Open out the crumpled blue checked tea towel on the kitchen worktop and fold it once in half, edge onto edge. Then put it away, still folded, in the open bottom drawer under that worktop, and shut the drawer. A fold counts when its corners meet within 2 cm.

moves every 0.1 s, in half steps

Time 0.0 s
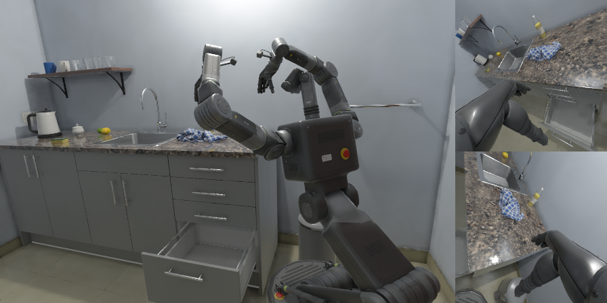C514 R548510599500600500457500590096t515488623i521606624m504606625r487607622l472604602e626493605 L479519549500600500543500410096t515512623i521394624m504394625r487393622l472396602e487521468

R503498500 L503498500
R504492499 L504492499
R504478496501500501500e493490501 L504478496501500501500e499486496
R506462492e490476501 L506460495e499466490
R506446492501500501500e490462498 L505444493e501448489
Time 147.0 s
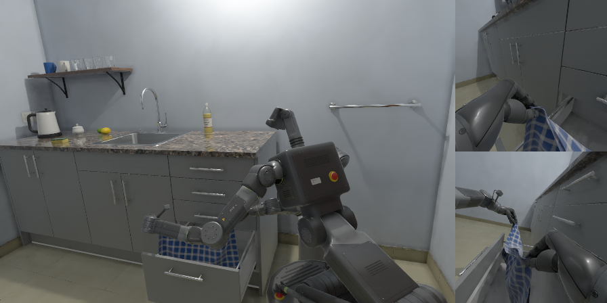C514 R496672556436575482429451550000t513541626i518553626m505550626r488547622l472550610e605674597 L402673565525576560570529434000t514463626i520449626m503449626r488453622l472451609e478648493

R503510500e486538502 L503506500501500501500e500540508
R501498501501500501500e492512500 L501494501e499520511
R501494499 Le500504508
L501498499
hold
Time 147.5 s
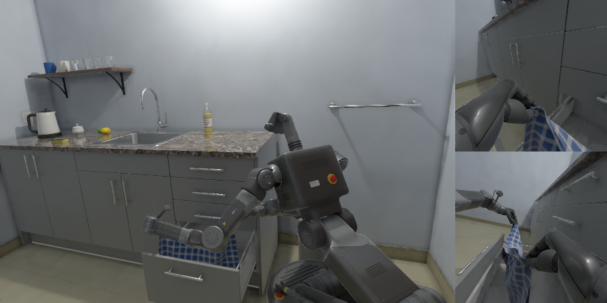C514 R496673556435574483429450549000t513541626i518553626m505550626r488547622l472550610e604678597 L402673565525575561570530435000t514463626i520449626m503449626r488453622l472451609e478653494

hold
hold
hold
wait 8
Re483488523
Re470474547
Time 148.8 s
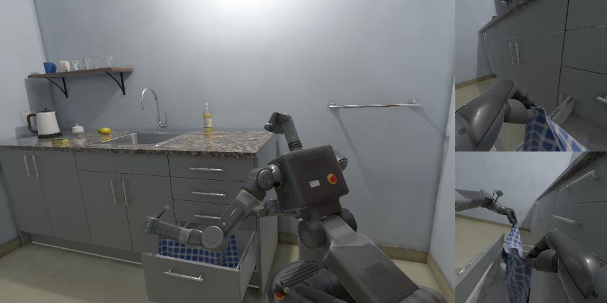C514 R496673556436575483429450550000t513541626i518553626m505550626r488547622l472550610e603678598 L402673565525575561570530435000t514463626i520449626m503449626r488453622l472451609e478653494

Re459462562
Re458458558
Re455454555
Re455450552
R499500493494500500500e466464528 L501498499
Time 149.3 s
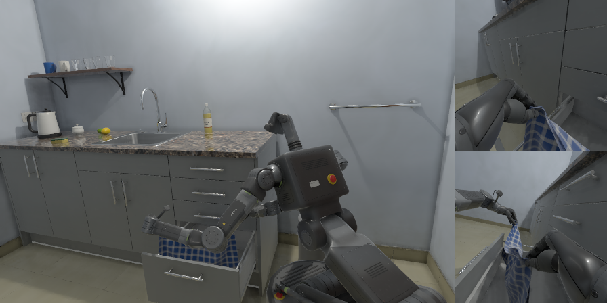C514 R496673556435574483429450550000t513541626i518553626m505550626r488547622l472550610e593668612 L402673565525575561570530435000t514463626i520449626m503449626r488453622l472451609e478653494

R497502481486500497500e483488502 L500502497499502501500
R493508471476498495500e495508480 L499506496
R490508463469498496500e500514470 L496508496496502501500
R488510460465498494500e502516466 L496508496494500503500
R489510458465498494500e502516466 L496508496494502503500
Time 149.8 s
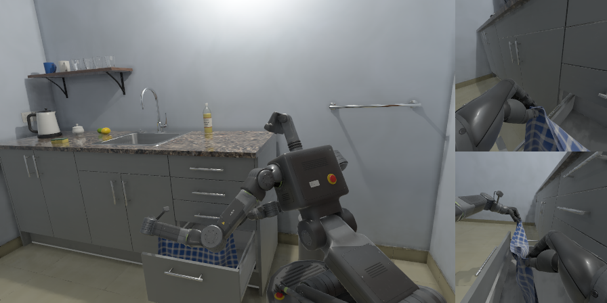C514 R494675548438572468427463558000t513541626i518553626m505550626r488547622l472550610e592668609 L401675565525577559569529433000t514463626i520449626m503449626r488453622l472451609e477652494

R489512458462500494500e502516466 L496510496494502503500
R488512457462500494500 L496508496493502501500
R489512456463498496500 L496506496493500501500
R489514456465496497500 L496506496494500503500
R489514456464494503500 L496508496494500503500
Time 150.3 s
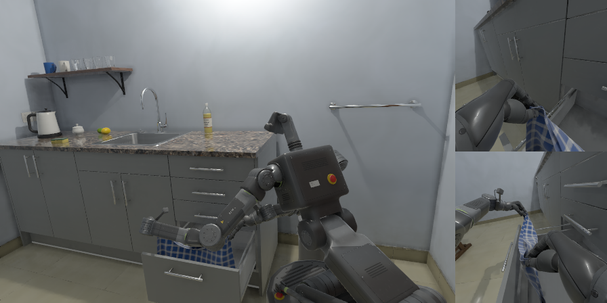C514 R491678537442561447425485565000t513541626i518553626m505550626r488547622l472550610e593672600 L399678563524580555568526431000t514463626i520449626m503449626r488453622l472451609e475651495

R489514453464492505500 L496508496491500502500
R488514451466490510500e511514471 L497508494491500502500
R488516451466490510500e510512469 L497506494491500502500
R489514453467490508500 L497506494494500503500
R492512456470490509500 L497504494494500503500
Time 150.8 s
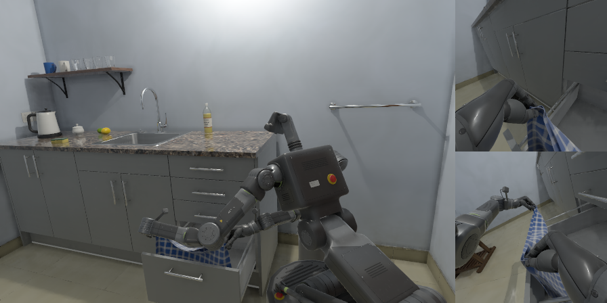C514 R487682525443539427421499561000t513541626i518553626m505550626r488547622l472550610e596676592 L398681562523584549567523429000t514463626i520449626m503449626r488453622l472451609e474650495

R493508466474492507500 L499504496496500501500
R495508474481494506500 L500502497496500501500
R496504484487496504500 L499500499
hold
hold
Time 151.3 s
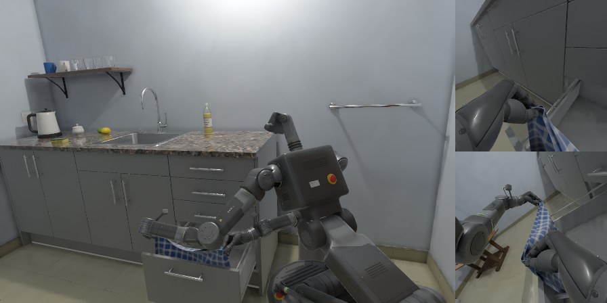C514 R486683519446526420418504557000t513541626i518553626m505550626r488547622l472550610e597678586 L397682561522585547567522429000t514463626i520449626m503449626r488453622l472451609e474649495

L503496500
hold
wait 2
R501496499
hold
hold
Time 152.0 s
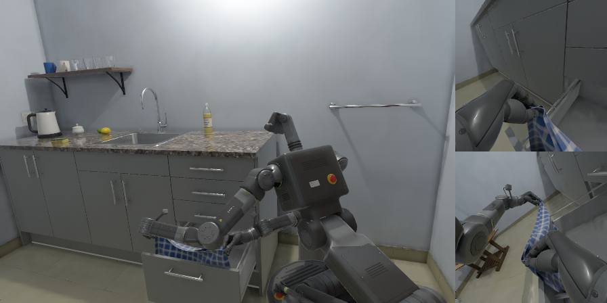C514 R486683519446526420418504557000t513541626i518553626m505550626r488547622l472550610e597678586 L397682562522585547567522429000t514463626i520449626m503449626r488453622l472451609e474649495

hold
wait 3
R512514522506506492500e513506502 L506512522496500504500
R519530545512512484500e530514500 L508530544492498510500
R524544565518516478500e537516502 L511544560490498512500
R523546566518516478500e527510508 L514546560489496515500
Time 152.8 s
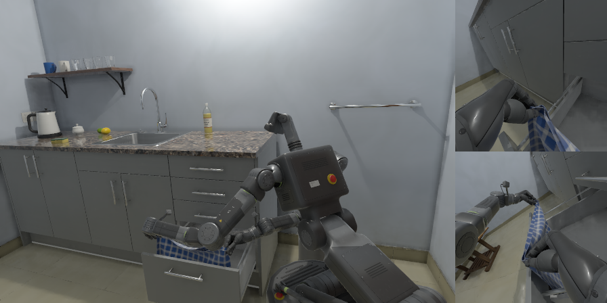C514 R488688526444536426422507562000t513541626i518553626m505550626r488547622l472550610e602680586 L398688568518588543566522428000t514463626i520449626m503449626r488453622l472451609e474651497

R520548566517518474500e516504515 L524550559489490521500
R518550565515520472500e508502515 L536556554489484526500
R516550564517520471500e501500513 L544558552489480529500
R514550566515520472500e499498511 L546556550490482531500
R511546563515518472500 L547556549492484529500
